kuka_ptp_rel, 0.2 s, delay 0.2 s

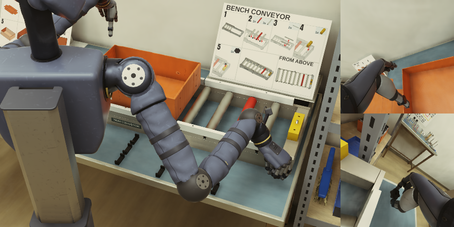R joints -42 26 55 110 11 -95 85, 93 -662 47, 0 0 -100, -53 -85 0, 16, tips 15 25 124, 15 69 125, 6 44 65, -9 40 58, -21 40 53. L joints 73 -7 -51 80 25 -108 55, 587 -85 334, 0 0 -100, -100 0 0, 96, tips 15 12 123, 21 -106 124, 4 -106 125, -13 -107 122, -28 -104 102. Torso joints 762. Base. Camera -959 -361 1132, 78 3 -62, 3 -100 -2

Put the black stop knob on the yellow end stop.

R: PTP_REL {A1 -0.48, A2 3.41, A3 3.78, A4 1.99, A5 3.07, A6 -4.79, A7 -1.44}
R: GRIP(1.0)
L: PTP_REL {A1 0.09, A2 -0.09, A3 0.01, A4 -0.17, A5 0.01, A6 0.02, A7 -0.03}
